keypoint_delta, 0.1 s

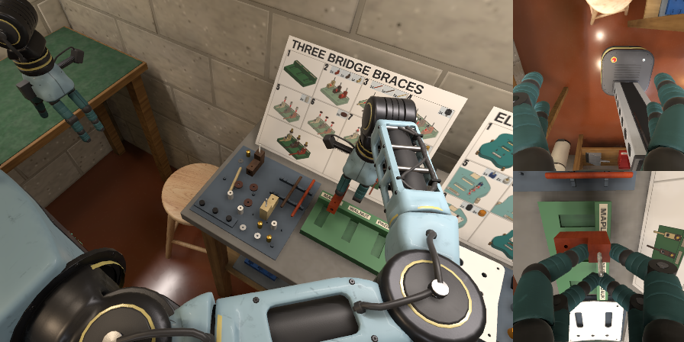R 222 587 378, 0 100 1, 53 0 85, 15, tips 19 -15 130, 19 16 131, -19 5 130, -19 -5 130. L -392 506 500, 0 100 0, 86 0 -52, 112, tips 19 66 131, 19 -66 131, -19 -66 131, -19 66 131. Base. Camera 1553, 2 81 59, 100 -2 0

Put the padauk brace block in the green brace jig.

R556504452508500511492500486t500522489i500464478m500468476r500532476 L500500500500500500500500500 B500500500
